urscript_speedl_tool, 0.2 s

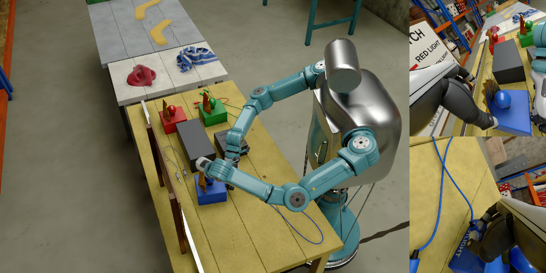R 26 1319 982, -38 92 -6, 15 0 -99, 2, tips 21 35 106, 18 59 110, 6 44 63. L -51 1147 922, 8 96 26, 74 11 -66, 56, tips 15 1 125, 16 -98 125, 7 -43 74. Base. Camera 2159, -4 71 70, 100 6 0

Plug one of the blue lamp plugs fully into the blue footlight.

speedl(in_tool([-0.014, -0.087, -0.131, 0.08, 0.10, 0.24]), a=5) # right
rq_move(245) # right
set_thumb([0.000, -0.012, 0.007]) # right
set_index([0.000, 0.007, 0.000]) # right
set_middle([0.000, 0.000, 0.000]) # right
speedl(in_tool([0.083, 0.021, 0.021, -0.18, -0.48, 0.51]), a=5) # left
rq_move(138) # left
set_thumb([0.001, -0.019, -0.028]) # left
set_index([0.000, 0.048, -0.039]) # left
set_middle([0.000, 0.000, 0.000]) # left
set_base([0.000, 0.000, 0.00])
